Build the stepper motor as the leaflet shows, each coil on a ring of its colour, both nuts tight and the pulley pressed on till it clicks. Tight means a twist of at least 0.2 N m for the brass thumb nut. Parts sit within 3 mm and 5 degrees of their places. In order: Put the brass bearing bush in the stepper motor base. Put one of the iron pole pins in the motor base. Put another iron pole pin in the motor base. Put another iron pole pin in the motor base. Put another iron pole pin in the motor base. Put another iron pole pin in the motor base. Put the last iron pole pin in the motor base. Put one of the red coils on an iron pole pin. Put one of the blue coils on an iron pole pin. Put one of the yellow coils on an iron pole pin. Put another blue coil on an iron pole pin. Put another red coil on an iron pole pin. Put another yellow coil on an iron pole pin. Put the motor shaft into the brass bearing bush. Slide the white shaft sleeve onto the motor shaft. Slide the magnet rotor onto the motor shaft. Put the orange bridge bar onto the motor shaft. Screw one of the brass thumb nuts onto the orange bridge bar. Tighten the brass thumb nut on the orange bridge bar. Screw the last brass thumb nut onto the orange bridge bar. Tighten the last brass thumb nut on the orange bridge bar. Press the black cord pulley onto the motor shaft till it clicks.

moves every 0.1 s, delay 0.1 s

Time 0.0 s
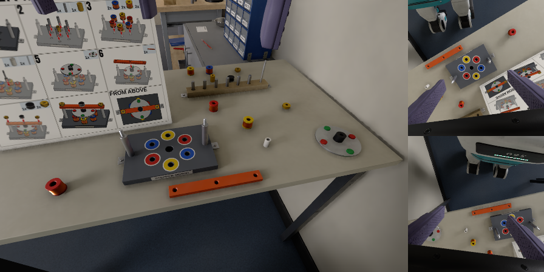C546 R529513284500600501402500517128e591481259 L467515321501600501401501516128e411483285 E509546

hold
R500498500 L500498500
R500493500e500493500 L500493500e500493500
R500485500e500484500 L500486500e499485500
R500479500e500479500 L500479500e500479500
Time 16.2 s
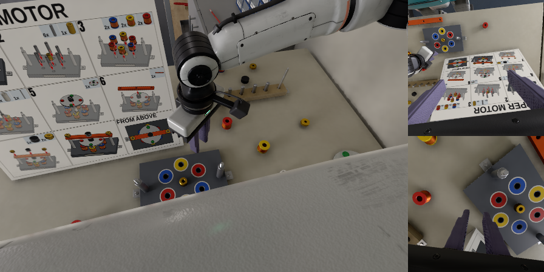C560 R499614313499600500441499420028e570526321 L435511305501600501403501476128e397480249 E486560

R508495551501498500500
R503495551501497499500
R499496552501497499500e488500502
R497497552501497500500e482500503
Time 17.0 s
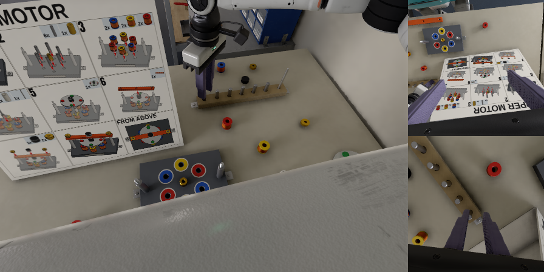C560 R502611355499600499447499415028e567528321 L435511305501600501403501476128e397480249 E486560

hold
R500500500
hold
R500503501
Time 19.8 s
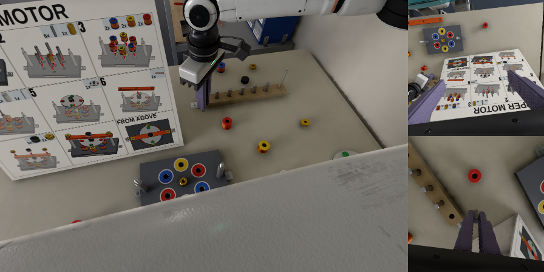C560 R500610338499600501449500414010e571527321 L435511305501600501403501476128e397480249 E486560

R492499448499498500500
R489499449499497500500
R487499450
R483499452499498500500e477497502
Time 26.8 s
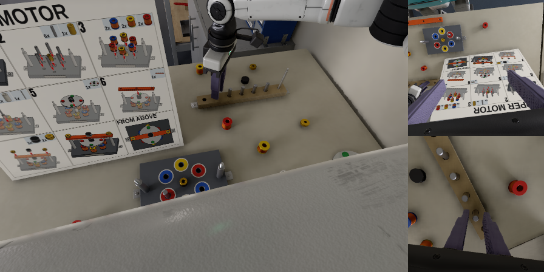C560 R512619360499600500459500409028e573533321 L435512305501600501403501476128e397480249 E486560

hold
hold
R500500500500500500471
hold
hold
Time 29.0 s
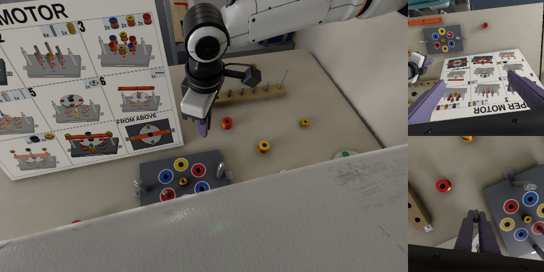C560 R500609315499600500464500407010e574524320 L435511305501600501403501476128e397480249 E486560

R486499448
R486499448499498500500e470497502
R487500450499497500500e466496500
R487504451
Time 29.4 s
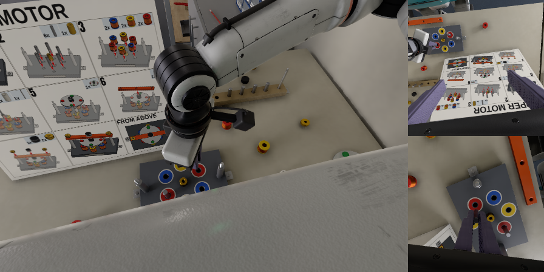C560 R494608292499600501468500405010e563523321 L435511305501600501403501476128e397480249 E486560

R487508453499498500500
R491513466
R495515481499499501500
R499510491
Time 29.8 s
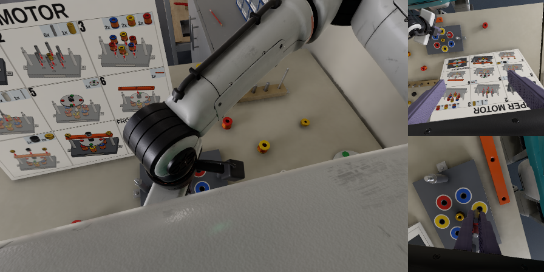C560 R490612275500600500470500405010e547525320 L435511305501600501403501476128e397479249 E486560

R500503498
hold
hold
hold
R500502501
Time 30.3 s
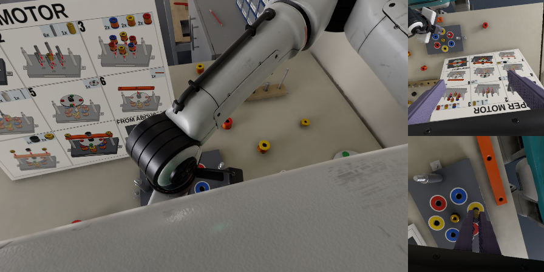C560 R490614274499600500470499404010e545527320 L435511305501600501403501476128e397479249 E486560

R500503501
R499504500
R499505499
R500505500
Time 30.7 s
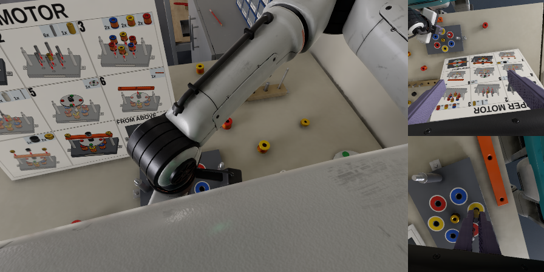C560 R489616274499600500470499404010e545527320 L435511305501600501403501476128e397479249 E486560

R500504501
R500504501
R500505501
R499506500
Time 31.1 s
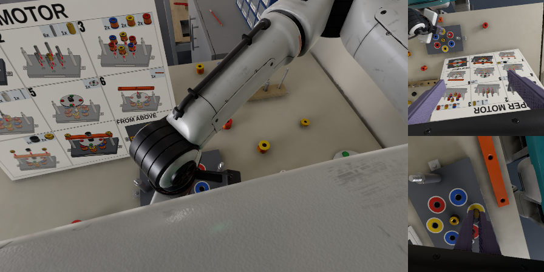C560 R490618274499600500470499404010e545528320 L435511305501600501403501476128e397479249 E486560

R499505500
R499504500
R499504500
R499503500
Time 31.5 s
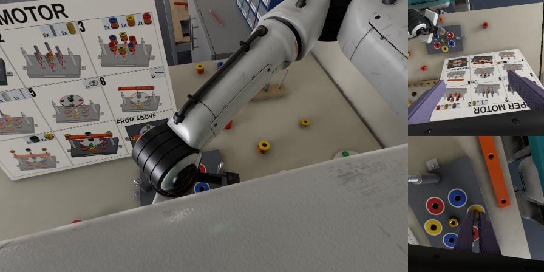C560 R490620274499600500470499404010e544530320 L435511305501600501403501476128e397480249 E486560

R500500500500500500500
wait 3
R499500500
hold
R499500500500500500514
hold
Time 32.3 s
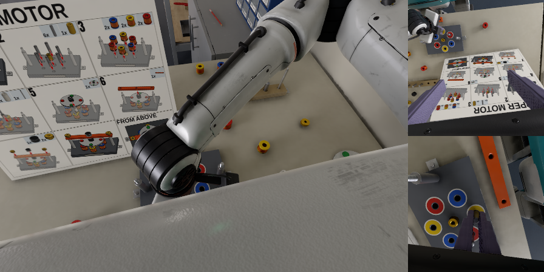C560 R490620274500600500470500404010e544530320 L435511305501600501403501476128e397479249 E486560

hold
hold
hold
R500491500
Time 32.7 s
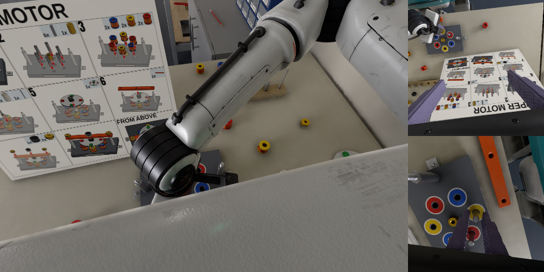C560 R489620274499600500470500404024e544530320 L435511305501600501403501476128e397479249 E486560

R500480501
R505478514
R513483530500500500503
R518490541
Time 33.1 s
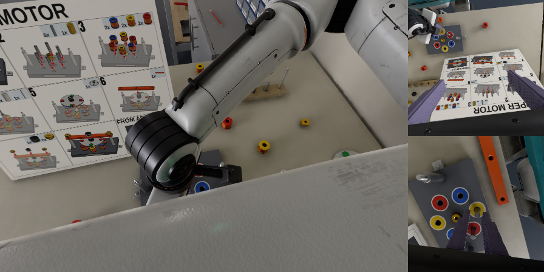C560 R490613276499600500470500404024e548526321 L435511305501600501403501476128e397479249 E486560

R519495547
R519498549
R518499548
R518500548e531498496
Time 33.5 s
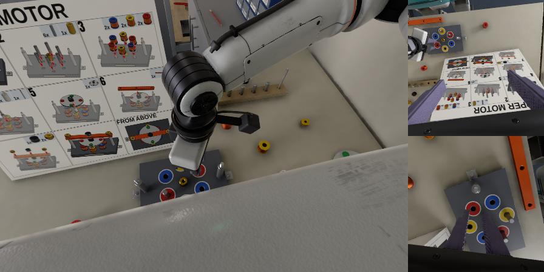C560 R498610296499600499470499404027e567524321 L435511305501600501403501476128e397479249 E486560

R519501547e526498495
R518500548e522499495
R518499549
R518499549
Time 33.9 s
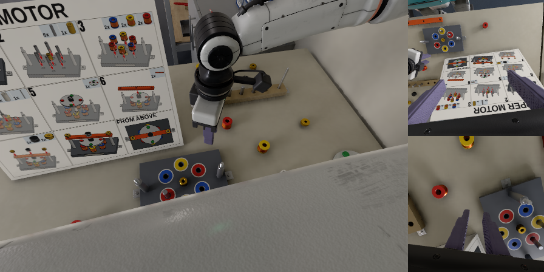C560 R506610317499600499470499404027e579524319 L435511305501600501403501476128e397479249 E486560

R519500548
R519499549
R518499550
R516500549e497500501
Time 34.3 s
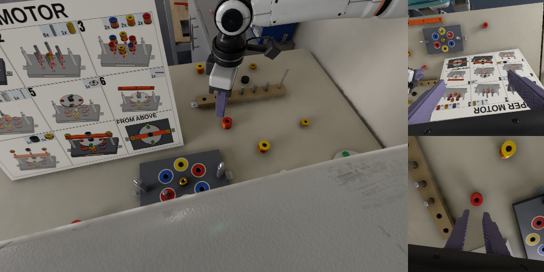C560 R515610339499600499470499404027e585526318 L435511305501600501403501476128e397479249 E486560

R514501547
R512502539
R509504527
R504503514
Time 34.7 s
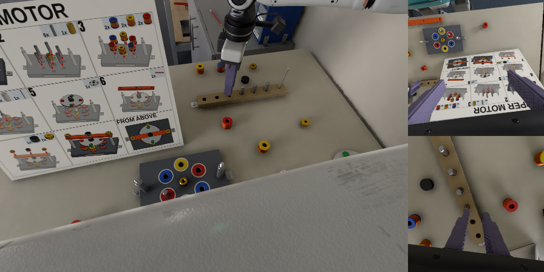C560 R522610358499600499470498405027e583528318 L435511305501600501403501476128e397479249 E486560

R501501504
hold
hold
R500512500
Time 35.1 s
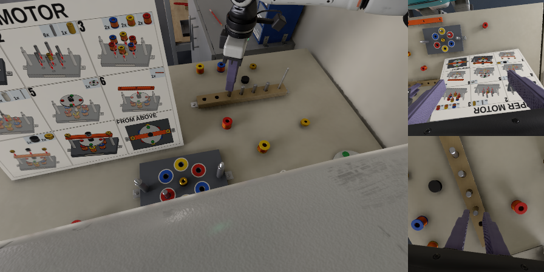C560 R523611362499600499470499404027e582528319 L435511305501600501403501476128e397479249 E486560

R500523500
R500522500
R500515500
hold
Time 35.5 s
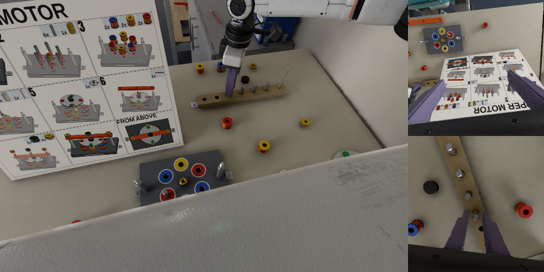C560 R523618362499600499470499405027e581532319 L435511305501600501403501476128e397479249 E486560

R500502500
hold
R500500500500500500472
hold
hold
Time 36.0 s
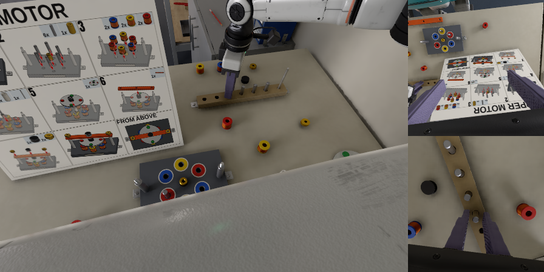C560 R523620362499600500470499404027e581533319 L435511305501600501403501476128e397479249 E486560

hold
hold
hold
R500495500
R501487499
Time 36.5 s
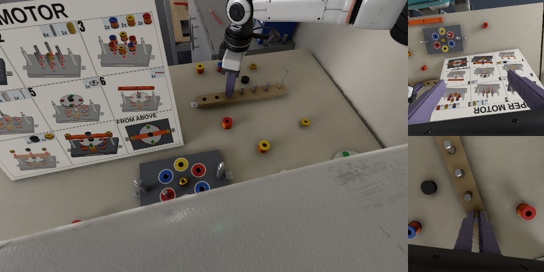C560 R523620362499600500470499404010e581533319 L435511305501600501403501476128e397479249 E486560

R499481496e503487499
R495481491
R488485482
R480493470
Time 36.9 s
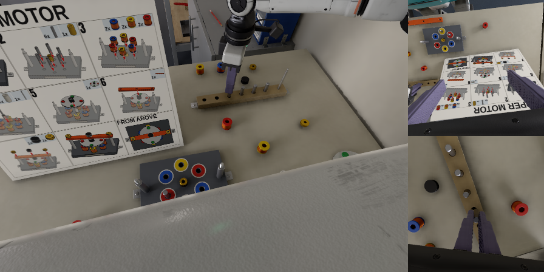C560 R522614360499600500470500404010e582529319 L435512305501600501403501476128e397480249 E486560

R474498462
R471500457
R471500456e486496503
R472501457e484495503
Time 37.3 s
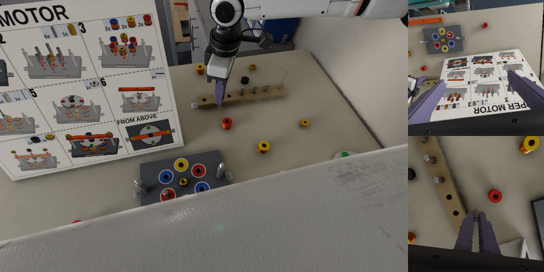C560 R511612345499600500470500405010e580528319 L435512305501600501403501476128e397480249 E486560

R472502458e481497504
R473502458e478499504
R473503458e475499503
R472503460
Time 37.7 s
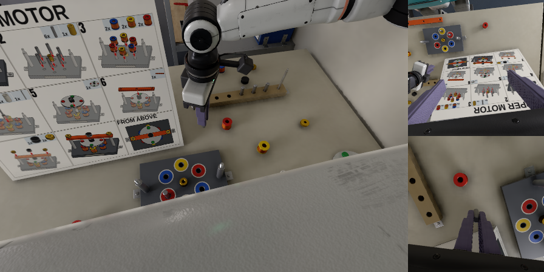C560 R499612326499600500470500405010e571526321 L435512305501600501403501476128e397480249 E486560

R472502460
R472501458
R472502458
R473502459
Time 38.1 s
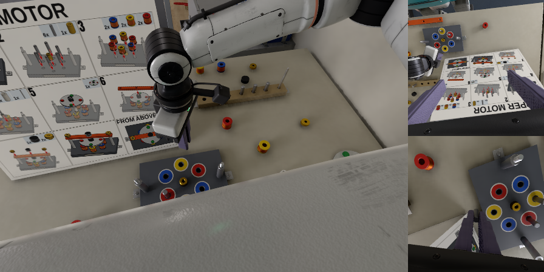C560 R486613308500600500470500405010e557526322 L435511305501600501403501476128e397479249 E486560

R476502464
R482503474
R490503485
R496501495
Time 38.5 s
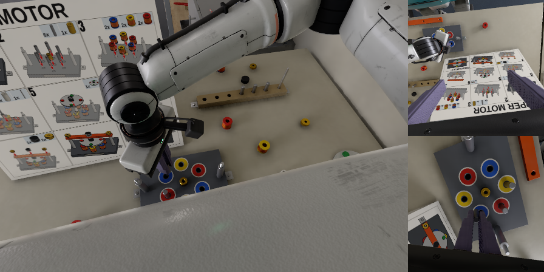C560 R476614292500600500470500404010e543528320 L435511305501600501403501476128e397479249 E486560

hold
hold
hold
R500501500
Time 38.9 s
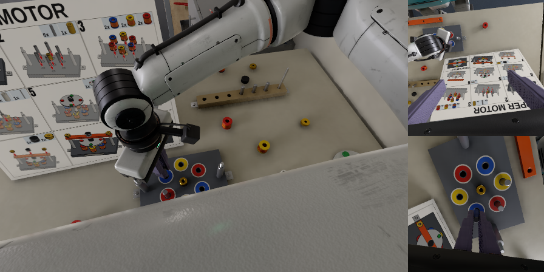C560 R475614291499600500470499405010e542528320 L435511305501600501403501476128e397479249 E486560

R499502500
R498503500
R499504500
R500505499e497498499
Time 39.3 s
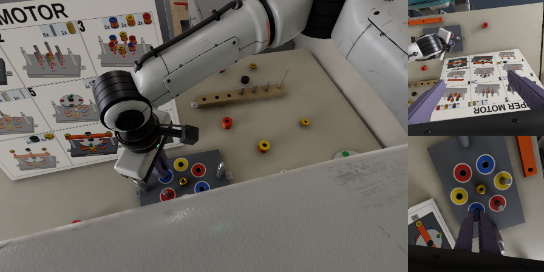C560 R475615291499600500470499404010e541529320 L435511305501600501403501476128e397479249 E486560

R500506499e497498499
R500505500e499501500
R500504501e499504500
R500505501
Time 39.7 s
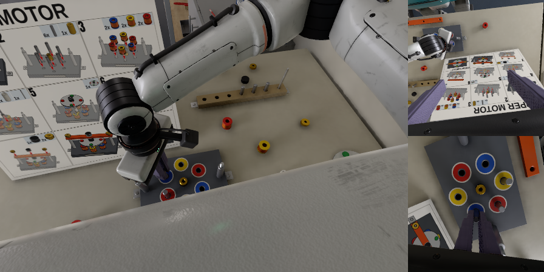C560 R475618291499600500470499404010e541529319 L435511305501600501403501476128e397480249 E486560

R499506500
R499505500
R500504500
R500503500
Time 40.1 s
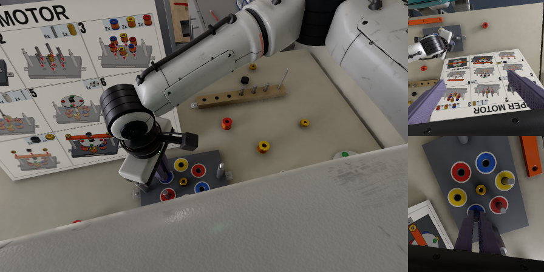C560 R474621291499600500470499404010e540531319 L435512305501600501403501476128e397480249 E486560

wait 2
R500500500 L500497500
hold
L500499500
hold
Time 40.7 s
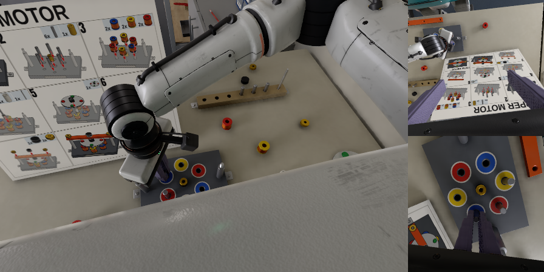C560 R475620291499600500470499404010e540531319 L435511304501600501403501476128e397479249 E486560

R500500500500500500514
hold
hold
hold
R500495500
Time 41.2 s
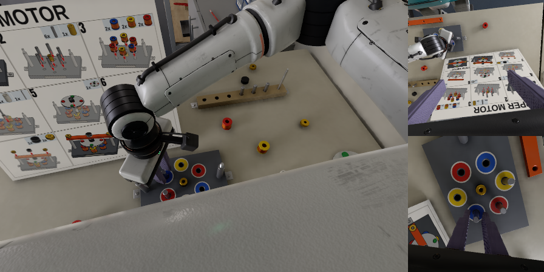C560 R474620291499600500470499404024e540531319 L435511304501600501403501476128e397480249 E486560

R500484500
R504478504
R513479516
R523484529500500500504
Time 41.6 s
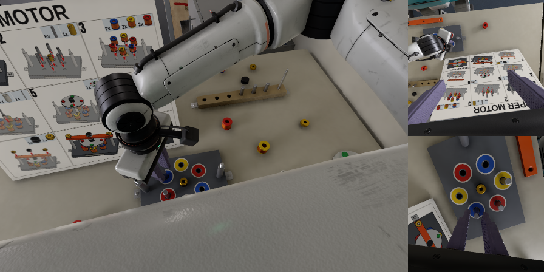C560 R475615292499600500470500404024e542528320 L435511304501600501403501476128e397480249 E486560

R529492537
R533498539e541496503
R534500540e539495500
R533499541
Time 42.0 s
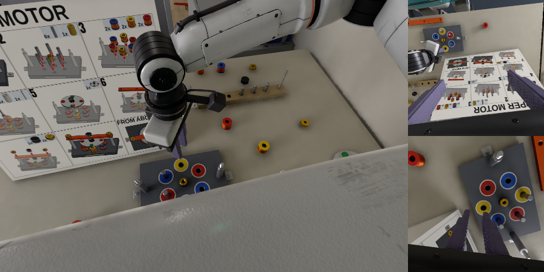C560 R487610306499600500470499404028e559525321 L435511304501600501403501476128e397480249 E486560

R533500541
R532500541
R532500541
R532500540
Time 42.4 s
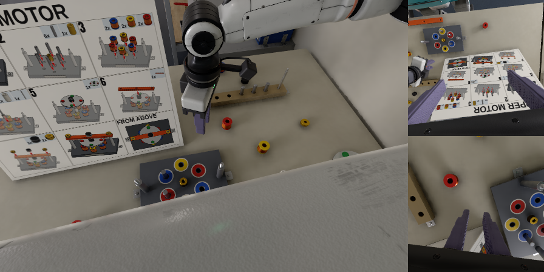C560 R502610324499600499470499404028e575525320 L435511304501600501403501476128e397479249 E486560

R533500540
R532499541e518499495
R532499542e514497495
R532500542
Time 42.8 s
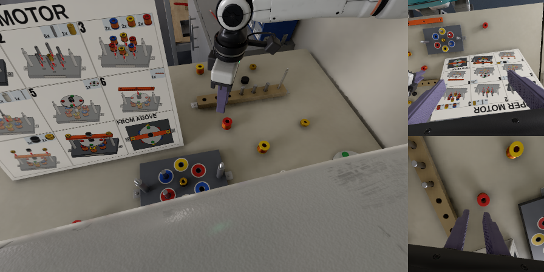C560 R516610342499600499471499404028e585526317 L435511304501600501403501476128e397479249 E486560

R532501541
R529501537
R522502528
R514502517
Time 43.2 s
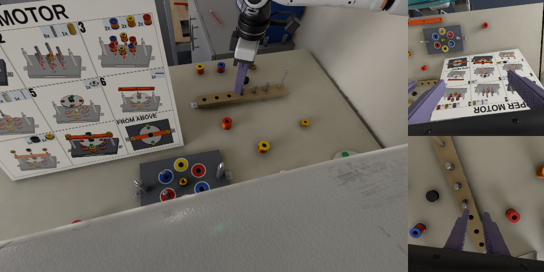C560 R530610360499600499470499404028e589528316 L435511304501600501403501476128e397479249 E486560

R506501507
R501500502
hold
hold
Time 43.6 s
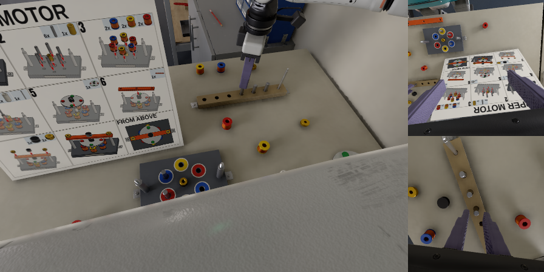C560 R534611364499600499470499404028e589529316 L435511304501600501403501476128e397479249 E486560

R500500500
hold
R500502500
R500503500
hold
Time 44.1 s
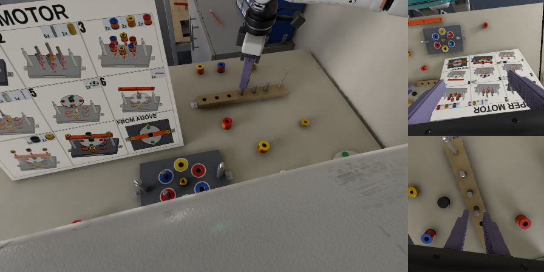C560 R534611365499600500470500404028e589529316 L435511304501600501403501476128e397479249 E486560

hold
hold
R500511500
R500522500
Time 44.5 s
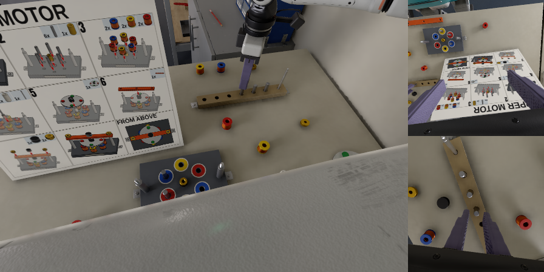C560 R534612365499600500470500404028e589529316 L435511304501600501403501476128e397479249 E486560

R500522499
R500514499
R500507499e499499501
hold
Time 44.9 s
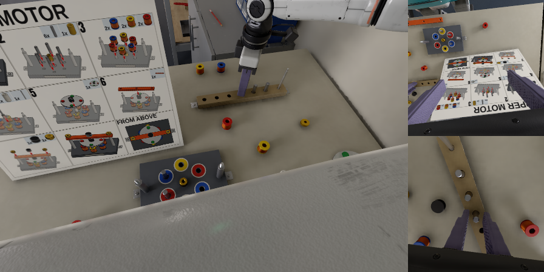C560 R534620364499600500470499404028e588533317 L435511304501600501403501476128e397479249 E486560

hold
R500500500500500500472
hold
hold
hold
